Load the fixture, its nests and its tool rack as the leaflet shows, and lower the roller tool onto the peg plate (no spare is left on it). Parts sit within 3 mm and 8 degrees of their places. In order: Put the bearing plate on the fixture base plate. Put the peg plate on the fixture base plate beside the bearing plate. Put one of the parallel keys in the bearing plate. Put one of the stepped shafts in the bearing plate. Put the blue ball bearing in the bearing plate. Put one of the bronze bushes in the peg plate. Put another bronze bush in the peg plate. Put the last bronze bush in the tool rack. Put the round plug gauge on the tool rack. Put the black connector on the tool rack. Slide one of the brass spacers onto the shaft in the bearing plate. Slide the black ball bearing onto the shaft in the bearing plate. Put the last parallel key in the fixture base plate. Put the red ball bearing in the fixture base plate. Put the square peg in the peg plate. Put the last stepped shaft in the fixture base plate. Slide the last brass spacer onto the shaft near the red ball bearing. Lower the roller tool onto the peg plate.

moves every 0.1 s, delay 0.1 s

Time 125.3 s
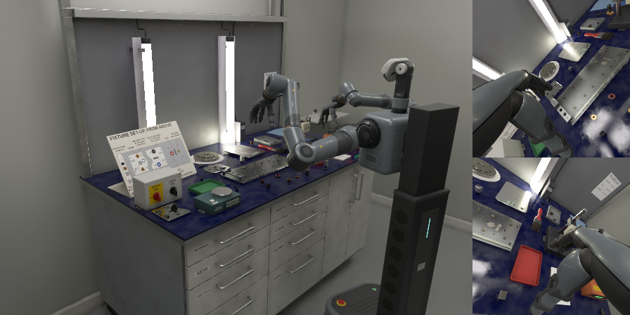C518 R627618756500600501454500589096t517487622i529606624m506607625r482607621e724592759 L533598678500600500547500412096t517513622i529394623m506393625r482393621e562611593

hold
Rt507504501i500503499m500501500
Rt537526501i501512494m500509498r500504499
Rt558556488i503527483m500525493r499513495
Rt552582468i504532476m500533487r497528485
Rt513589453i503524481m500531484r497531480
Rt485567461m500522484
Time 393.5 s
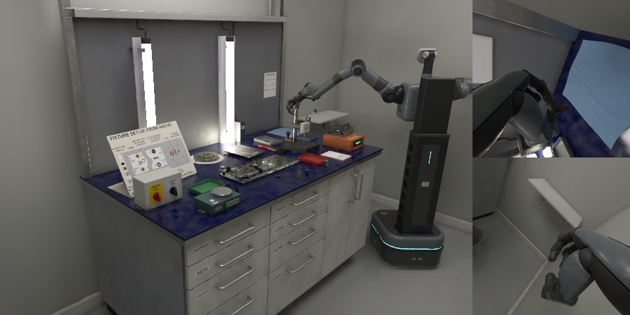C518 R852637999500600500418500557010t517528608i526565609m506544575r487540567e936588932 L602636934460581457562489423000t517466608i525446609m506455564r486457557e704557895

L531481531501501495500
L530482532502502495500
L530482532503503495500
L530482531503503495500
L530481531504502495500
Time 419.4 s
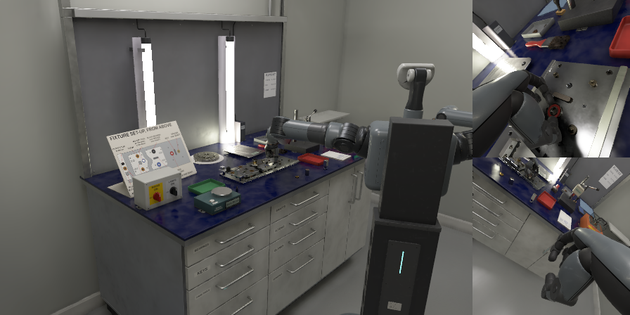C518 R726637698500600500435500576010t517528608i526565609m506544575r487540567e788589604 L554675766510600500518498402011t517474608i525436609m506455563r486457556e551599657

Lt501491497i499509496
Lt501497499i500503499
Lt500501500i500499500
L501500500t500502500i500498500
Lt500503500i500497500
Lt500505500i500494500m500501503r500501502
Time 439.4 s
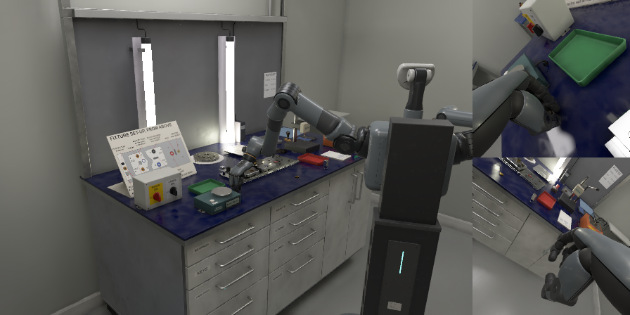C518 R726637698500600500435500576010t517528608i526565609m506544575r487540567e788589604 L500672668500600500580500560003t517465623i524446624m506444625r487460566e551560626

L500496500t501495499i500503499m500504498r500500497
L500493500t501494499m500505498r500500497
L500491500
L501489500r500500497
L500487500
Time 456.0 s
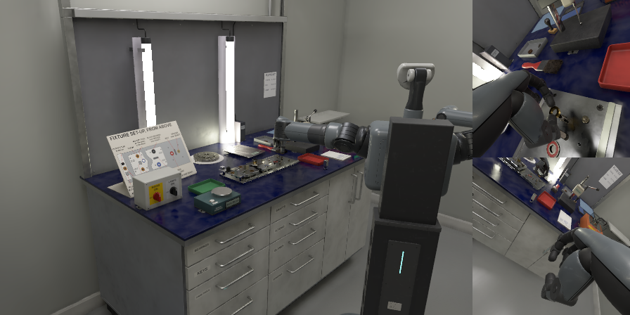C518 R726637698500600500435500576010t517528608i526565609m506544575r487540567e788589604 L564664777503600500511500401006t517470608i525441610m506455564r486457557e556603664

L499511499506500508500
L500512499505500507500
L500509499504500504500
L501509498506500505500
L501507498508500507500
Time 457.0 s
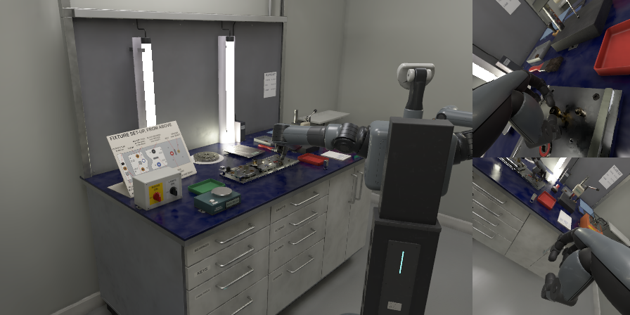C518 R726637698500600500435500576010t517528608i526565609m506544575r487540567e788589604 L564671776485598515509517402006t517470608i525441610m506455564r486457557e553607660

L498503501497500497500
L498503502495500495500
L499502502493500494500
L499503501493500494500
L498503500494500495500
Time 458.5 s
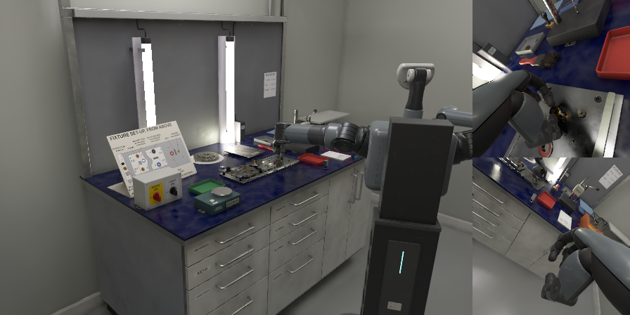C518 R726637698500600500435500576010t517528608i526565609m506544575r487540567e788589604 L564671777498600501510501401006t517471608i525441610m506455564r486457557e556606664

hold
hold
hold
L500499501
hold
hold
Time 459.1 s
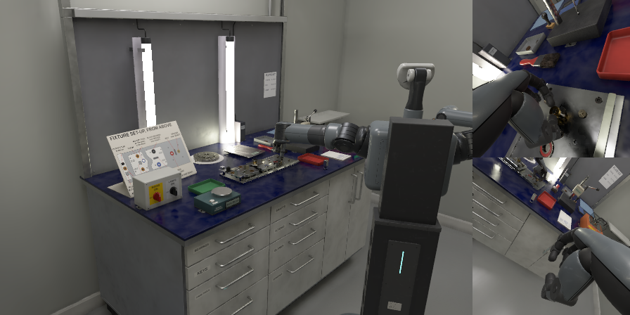C518 R726637698500600500435500576010t517528608i526565609m506544575r487540567e788589604 L564671777498600501510502401006t517471608i525441610m506455564r486457557e556606664

hold
L501501499504500504500
L501502498508500508500
L501502496510499509500
L502501496509500508500
L501502498506500505500
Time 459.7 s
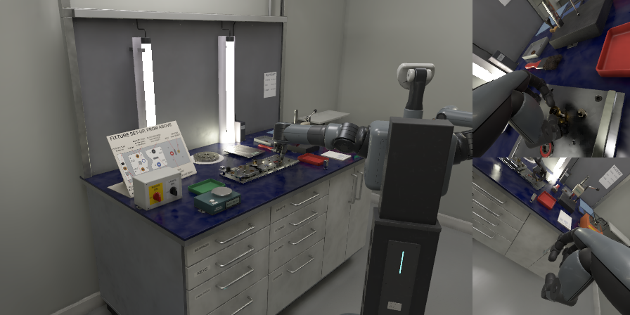C518 R726637698500600500435500576010t517528608i526565609m506544575r487540567e788589604 L564671777489599511510512401006t517471608i525441610m506455564r486457557e554606661

L500502501502500502500e500499500
L499503502498500499500
L498503502496500497500
L499502502495500495500
L499500502494500494500
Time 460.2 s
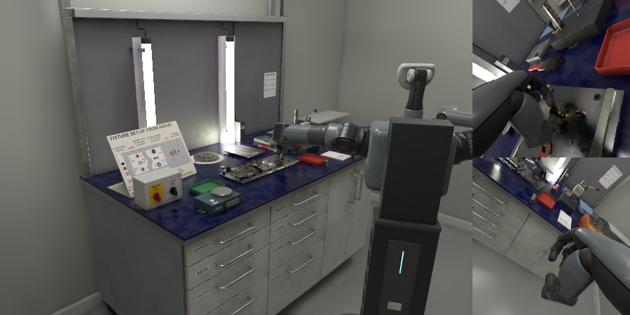C518 R726637698500600500435500576010t517528608i526565609m506544575r487540567e788589604 L564672777486598513510514402006t517471608i525441610m506455564r486457557e554606661

L499500500493500494500
L499500499494500495500
L500500500496500496500
L500500501497500498500
hold
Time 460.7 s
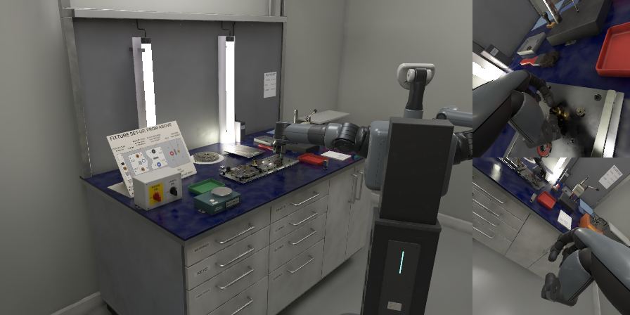C518 R726637698500600500435500576010t517528608i526565609m506544575r487540567e788589604 L564672777496600503511503401006t517471608i525441610m506455564r486457557e556606664

L500500500
hold
hold
L500502500500500499500
L500504500499500498500
L500504500
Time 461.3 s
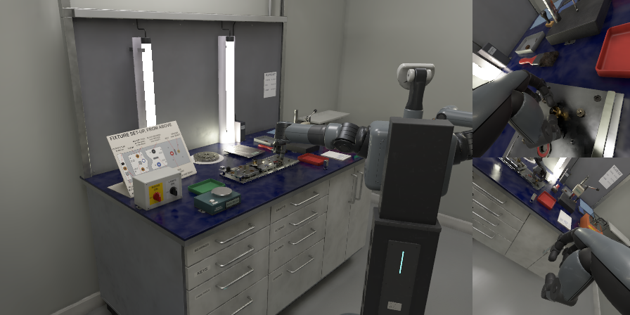C518 R726637698500600500435500576010t517528608i526565609m506544575r487540567e788589604 L564673777497600501511502401006t517471608i525441610m506455564r486457557e556606664

L500503500
hold
hold
hold
hold
Lt502492497i500507496
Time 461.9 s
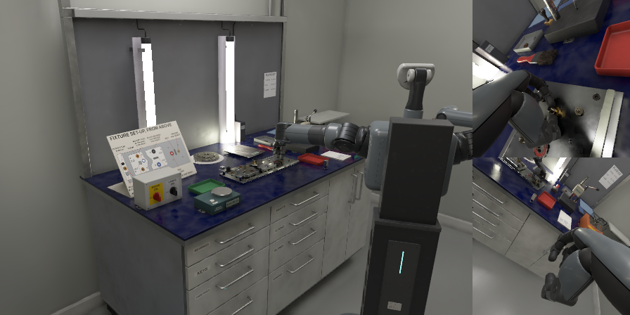C518 R726637698500600500435500576010t517528608i526565609m506544575r487540567e788589604 L564674777498600501511501401006t517471608i525441610m506455564r486457557e557607665

Lt501497499i500503499
Lt500501500i500499500
Lt500502500
Lt500503500i500497500
Lt500504500i501495500m500500501r500500501
Li501494500m500501505r500501505
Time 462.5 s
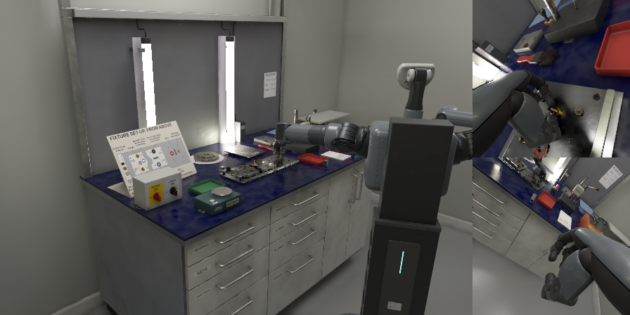C518 R726637698500600500435500576010t517528608i526565609m506544575r487540567e788589604 L564674777498600501511501401008t518472608i525440610m506455564r486457557e557607665

Lt500500499m500500506r500503507
L500500500i500498499m500500506r500502507
Lm500500506r500501505
L500498500m500501505r500500503
L501491499500501500500m500501504
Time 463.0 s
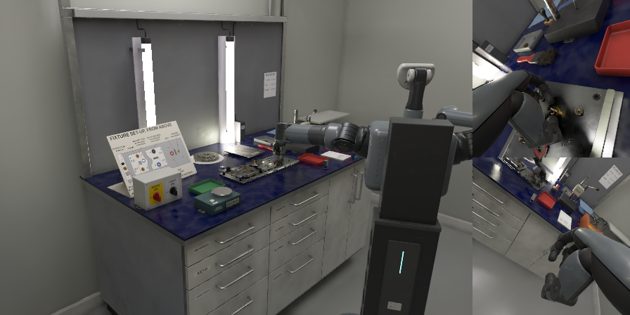C518 R726637698500600500435500576010t517528608i526565609m506544575r487540567e788589604 L564674777498600501511501401012t518473607i526435609m506455571r487459565e557607665

L503482498r500500501
L512478493500504500500
L522478488500508499500
L534485482500512499500
L542492477500515500500
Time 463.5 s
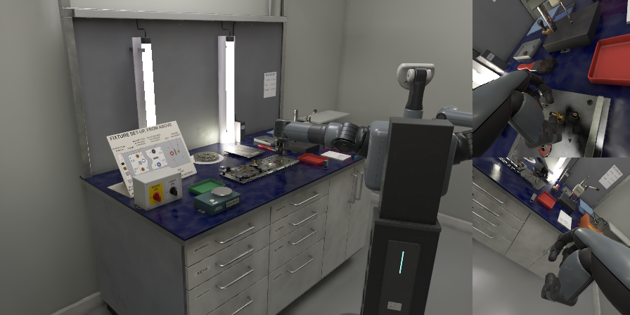C518 R726637698500600500435500576010t517528608i526565609m506544575r487540567e788589604 L569666774499600501505501400011t518473607i526435609m506456575r487459566e554602662

L546495475499516500500
L546494475499517499500
L546495475499517499500e498489496
L547496475500516499500
L547495475500516499500
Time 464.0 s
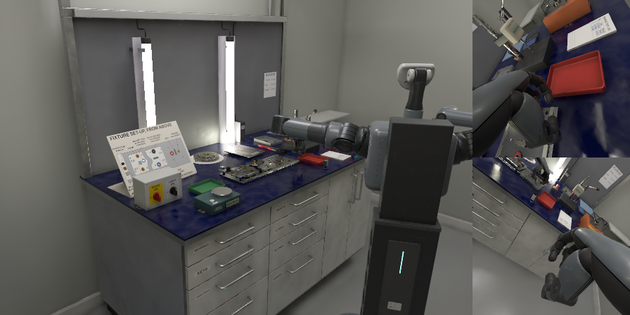C518 R726637698500600500435500576010t517528608i526565609m506544575r487540567e788589604 L593663762499600501475500403011t518473607i526435609m506456575r487459566e551596657

L545495475499516499500
L542496478499515499500
L537499481500514499500
L528505485500511499500
L520509489499507499500
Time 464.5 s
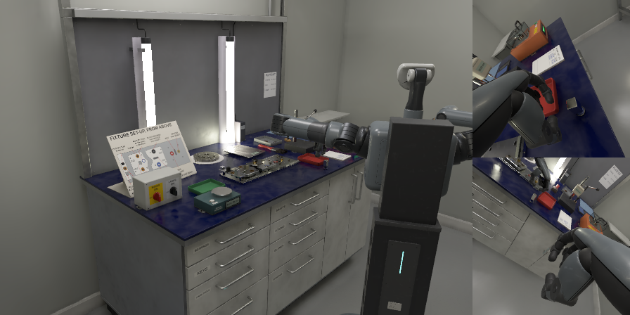C518 R726637698500600500435500576010t517528608i526565609m506544575r487540567e788589604 L616661750500600501449501414011t518473607i526435609m506456575r487459566e551596658

L511507494
L503502498500501500500
hold
hold
L500502504500499500500t499502500i500497500
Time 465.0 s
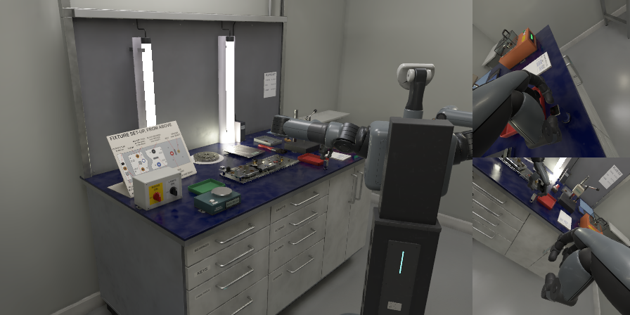C518 R726637698500600500435500576010t517528608i526565609m506544575r487540567e788589604 L621664747500600500444500417011t518473607i526435609m506456575r487459566e552597659

L500505507500498500500
L501509505t500502500
L501512502500499500500
L500513500
L499511499
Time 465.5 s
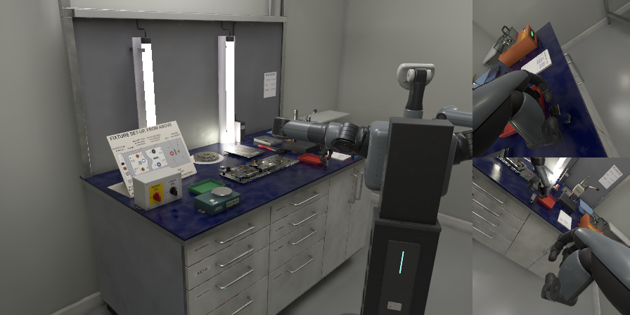C518 R726637698500600500435500576010t517528608i526565609m506544575r487540567e788589604 L622667749500600500445500416014t517475607i526432609m506456575r487459566e553600660

L499507500
L500504500
hold
hold
hold
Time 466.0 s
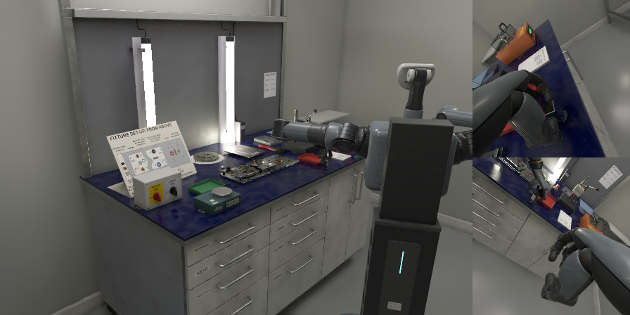C518 R726637698500600500435500576010t517528608i526565609m506544575r487540567e788589604 L621671749500600500445500416014t517475607i526432609m506456575r487459566e553602660

hold
hold
L500500499
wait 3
Lt500496500i500505500
hold
Lt500496500i500505500
Li500505500
Lt500498500i500505500
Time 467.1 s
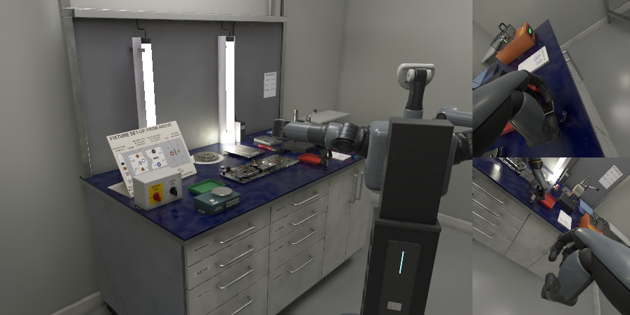C518 R726637698500600500435500576010t517528608i526565609m506544575r487540567e788589604 L621671748500600500445500416009t517472607i525436609m506456575r487459566e553602660

Lt500500501i500505500
Lt500498499i500503498m500500499
Lt501492496i499507495m500500497r500500497
Lt502487494i499511493
Lm500500497r500500497
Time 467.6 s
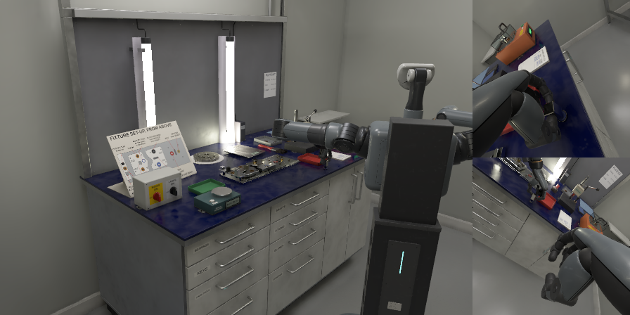C518 R726637698500600500435500576010t517528608i526565609m506544575r487540567e788589604 L622671748500600500445500416006t517471607i525440609m506456574r487459566e553602660

L500499500t502487495i499513493m500500497r500500497
L500496500m500500497r500500497
L500493500m500500497
L500491500m500500497r500500497
L500489500
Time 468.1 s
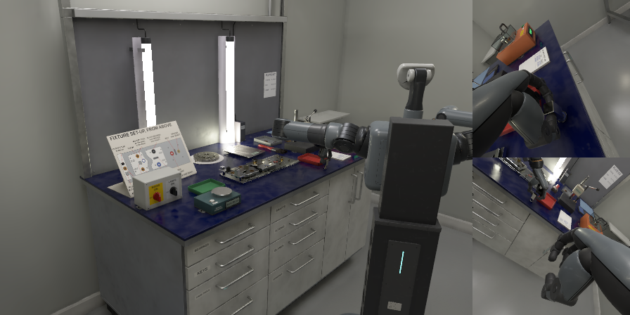C518 R726637698500600500435500576010t517528608i526565609m506544575r487540567e788589604 L621670749500600500445500416005t517470607i525440609m506456569r487459561e553601660

L500486500m500500497r500499497
L500488500
hold
Lm500499498r500499499
hold
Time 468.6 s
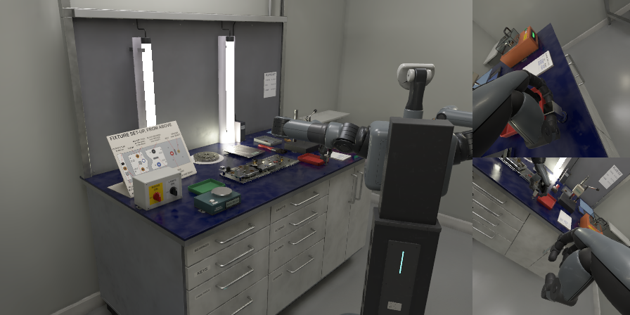C518 R726637698500600500435500576010t517528608i526565609m506544575r487540567e788589604 L621664749500600500445500416005t517470607i525440609m506456565r487458557e552599660

hold
L493496498500497500500
L485493497500493500500
L476491496500490500500
L471491494499488500500
L465491493499485500500
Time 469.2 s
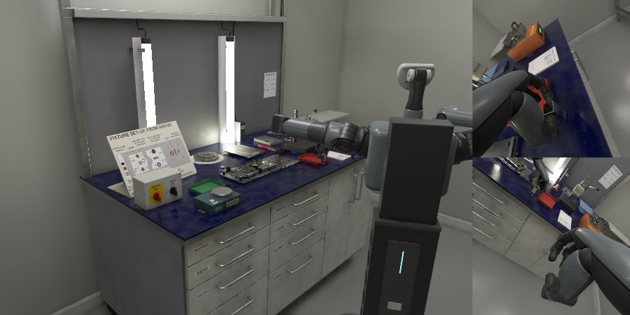C518 R726637698500600500435500576010t517528608i526565609m506544575r487540567e788589604 L616662748500600500453500412006t517470607i525440609m506455564r486458557e550595656

L461492493500483500500
L459493493500482500500
L459494492500482500500
L458495492500482500500
L458496493500482500500
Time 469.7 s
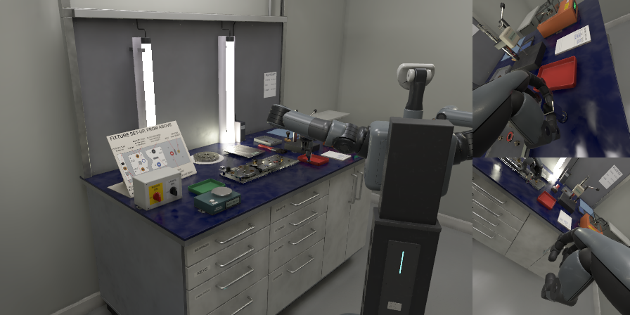C518 R726637698500600500435500576010t517528608i526565609m506544575r487540567e788589604 L595658744501600501482501402006t517470607i525440609m506455564r486458557e547583645

L458496493500481500500
L459496492499481500500
L459496492500482500500
L459496493500482500500
L458497493500482501500
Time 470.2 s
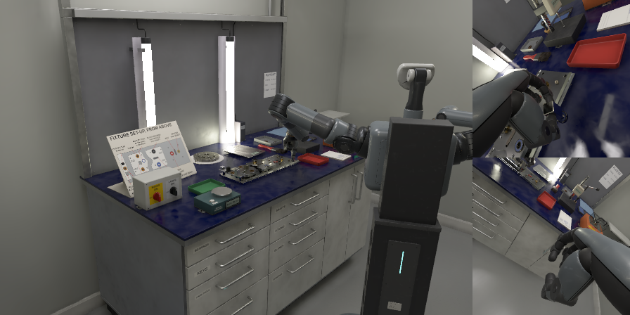C518 R726637698500600500435500576010t517528608i526565609m506544575r487540567e788589604 L572655740501600502516501401006t517470607i525440609m506455564r486458557e548571636

L458497493500482501500
L458496493500482500500
L459496492500482500500e501495494
L459497492500482501500e500497494
L458496493500482501500
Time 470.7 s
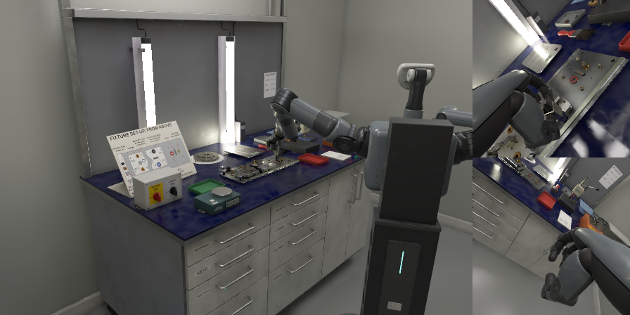C518 R726637698500600500435500576010t517528608i526565609m506544575r487540567e788589604 L550653735501600503548502412006t517470607i525440609m506455564r486458557e549566632

L458497493500482500500
L459497493500482500500
L459497492500482501500
L460497493500482501500
L466501494500485501500
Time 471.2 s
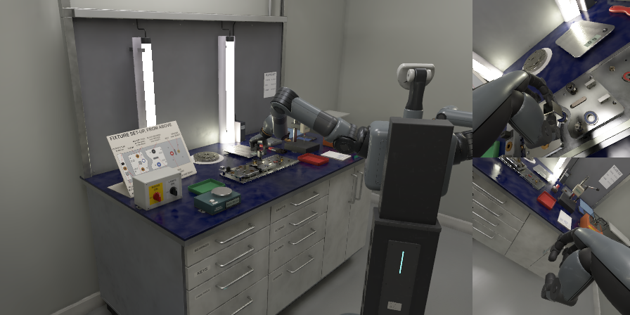C518 R726637698500600500435500576010t517528608i526565609m506544575r487540567e788589604 L527651731500600503574502433006t517470607i525440609m506455564r486458557e549565631

L474507495500488501500
L483513497500492501500
L492515499
L498509499500499500500
L500502499
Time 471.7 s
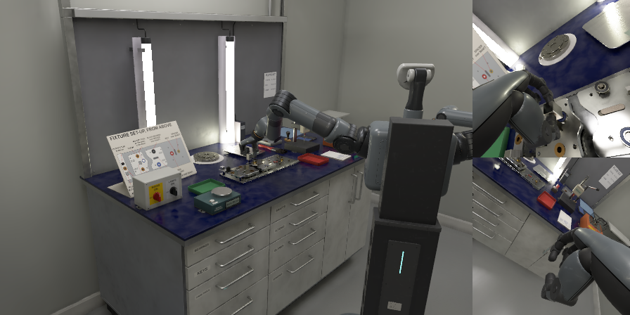C518 R726637698500600500435500576010t517528608i526565609m506544575r487540567e788589604 L515656729499600503586503449006t517470607i525440609m506455564r486458557e548569633

hold
hold
L500504500501500500500
L499509500
L499510500501500500500
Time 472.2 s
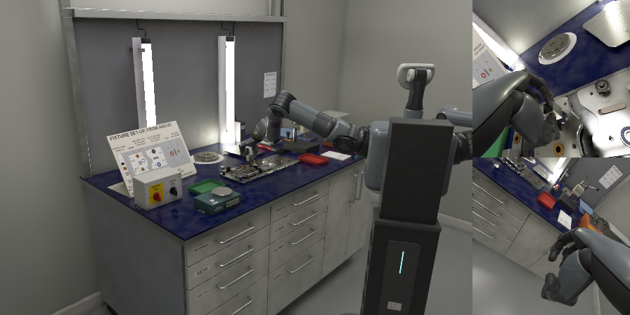C518 R726637698500600500435500576010t517528608i526565609m506544575r487540567e788589604 L515657729499600504586503449006t517470607i525440609m506455564r486458557e548569634

L500507500
L500505500
L500503500
hold
hold
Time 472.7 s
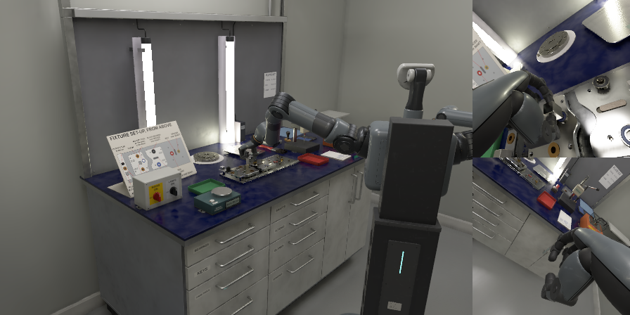C518 R726637698500600500435500576010t517528608i526565609m506544575r487540567e788589604 L515661729498600505586504449006t517470607i525440609m506455564r486458557e547571635

L501501499t502490496i499510494
Lt501497499i500504498
Lt500501500i500499500
L500500500t500502500
Lt500502500i500498500
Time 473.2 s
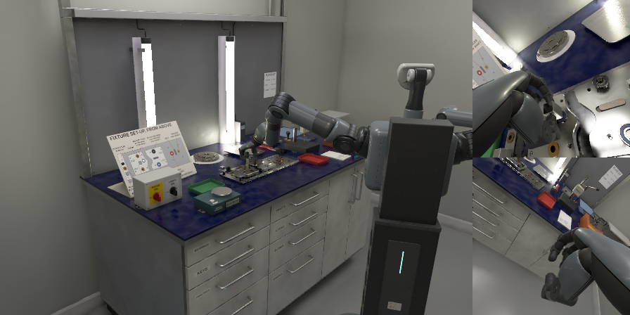C518 R726637698500600500435500576010t517528608i526565609m506544575r487540567e788589604 L515661729498600505586504449007t517471607i525439609m506455564r486458557e547571635

Lt500503500i500497500
hold
L500500500
Lt500499500i500498500m500501505r500501504
Lm500500506r500502506
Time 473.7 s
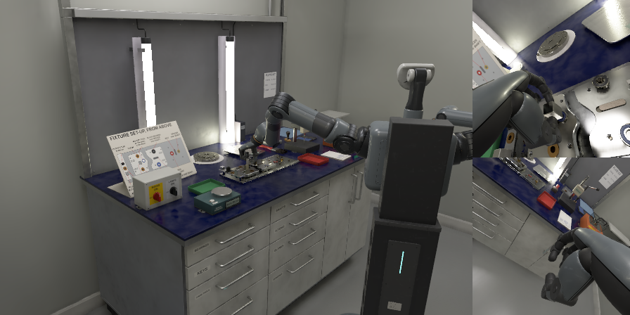C518 R726637698500600500435500576010t517528608i526565609m506544575r487540567e788589604 L515661729499600505586504449012t517474607i526436609m506455564r486458557e547571635

L500498500m500500506r500502507
L501491500m500500506r500501505
L504482500500501500500m500501505r500500504
L512475501500504500500
L522473501500508500500
